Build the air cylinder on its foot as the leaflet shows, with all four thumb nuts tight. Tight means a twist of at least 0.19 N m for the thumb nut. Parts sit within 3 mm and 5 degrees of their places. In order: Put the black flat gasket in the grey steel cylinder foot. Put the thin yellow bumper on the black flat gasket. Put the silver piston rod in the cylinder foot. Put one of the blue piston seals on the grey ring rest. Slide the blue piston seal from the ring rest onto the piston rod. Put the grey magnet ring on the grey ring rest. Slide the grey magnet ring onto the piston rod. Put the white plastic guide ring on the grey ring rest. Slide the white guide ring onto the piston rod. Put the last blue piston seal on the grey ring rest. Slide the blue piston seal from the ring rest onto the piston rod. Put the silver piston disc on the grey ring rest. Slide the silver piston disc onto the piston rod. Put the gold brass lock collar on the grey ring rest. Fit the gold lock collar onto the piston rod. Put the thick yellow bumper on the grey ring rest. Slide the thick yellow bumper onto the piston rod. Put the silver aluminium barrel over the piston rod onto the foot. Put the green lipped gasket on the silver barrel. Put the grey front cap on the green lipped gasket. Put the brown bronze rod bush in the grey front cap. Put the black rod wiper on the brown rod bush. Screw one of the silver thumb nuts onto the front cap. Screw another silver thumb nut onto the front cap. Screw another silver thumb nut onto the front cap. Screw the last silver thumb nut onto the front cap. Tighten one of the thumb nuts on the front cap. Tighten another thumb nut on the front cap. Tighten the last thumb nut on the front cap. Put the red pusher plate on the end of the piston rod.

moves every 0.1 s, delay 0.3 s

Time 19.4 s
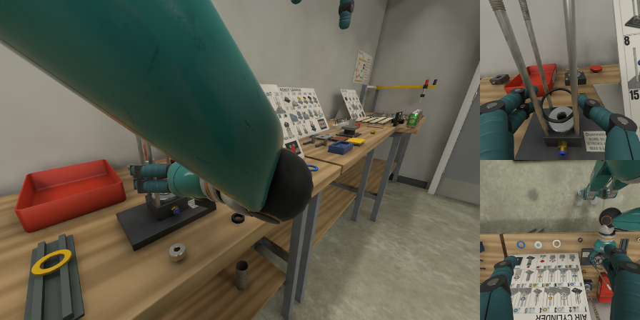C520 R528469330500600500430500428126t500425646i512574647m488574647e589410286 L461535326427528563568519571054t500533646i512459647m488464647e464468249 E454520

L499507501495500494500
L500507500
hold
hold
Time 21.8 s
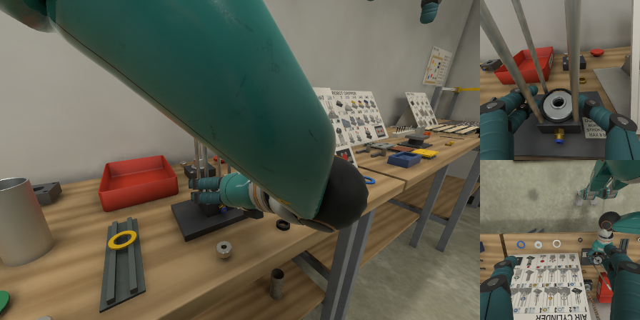C518 R562470312500600500410500457126t500425646i512574647m488574647e604411250 L497544332455537581589518542054t500533646i512459647m488464647e474473258 E474519

hold
hold
hold
hold
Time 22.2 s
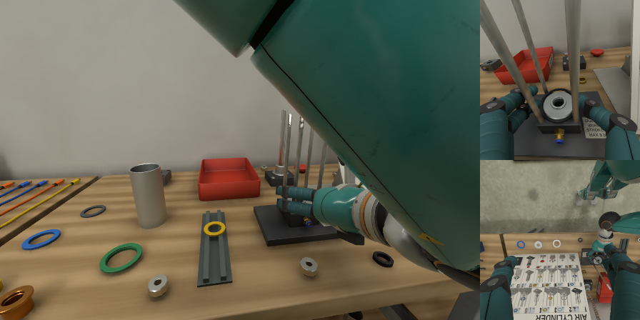C517 R585471289500600500401500484126t500425646i512574647m488574647e607412218 L528544327480537591597518515054t500533646i512459647m488464647e484474263 E491517

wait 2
Lt500501500m500503500
L499500500t500501500m500501500
Li500499500m500499500
L499499499t500501500i500497500m500497500
L500498496t500503500i500496500m500496500
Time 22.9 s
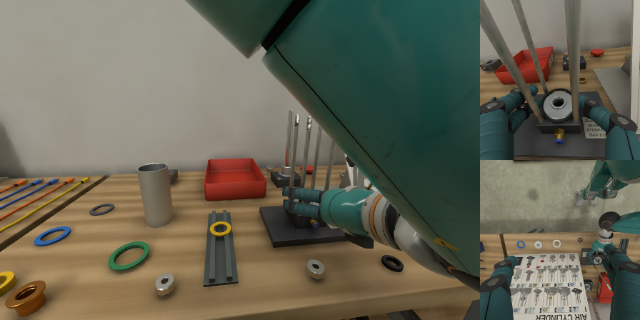C517 R585471289500600500401500485126t500425646i512574647m488574647e607412217 L529544327481537591597518514055t500534646i512459647m488464647e484474263 E491517

L501496492t500507500i500494500m500494500
L503496489t500511500i500494500m500493500
L504496487i500497500
L504495485t500505500i500501500m500497499
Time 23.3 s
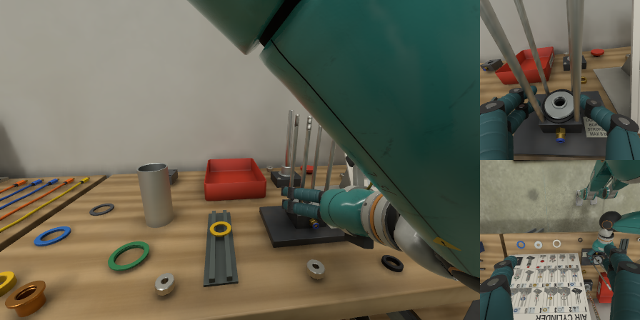C517 R585471289500600500401500485126t500425646i512574647m488574647e607412217 L529544325481537591597518514061t500537646i512456647m488461647e484472263 E491517

L504493484
L504492483i500502500
L504491481
L501490480i500501500
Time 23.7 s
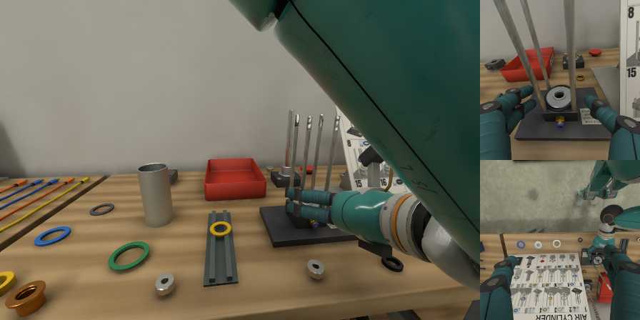C517 R585471289500600500401500485126t500425646i512574647m488574647e607412217 L530541320481537591598518514075t500546646i512453647m488455647e486470262 E491517

L496491481500500500500
L485495488499501500500
L474498495498501500500
L467500501498501501500
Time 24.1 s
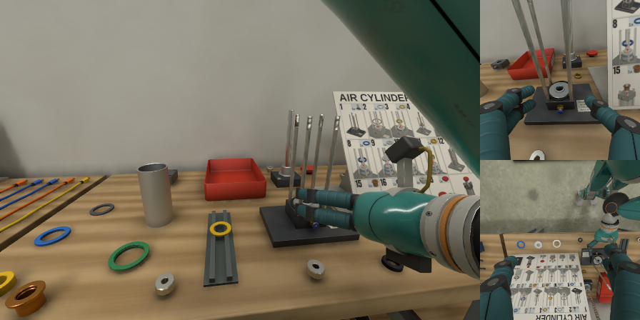C517 R585471289500600500401500485126t500425646i512574647m488574647e607412217 L531537311481537591598517513074t500546646i512454647m488455646e486465262 E491517

L465502504498502501500
L463505505497502501500
L462506506497502501500
L461507509497502501500
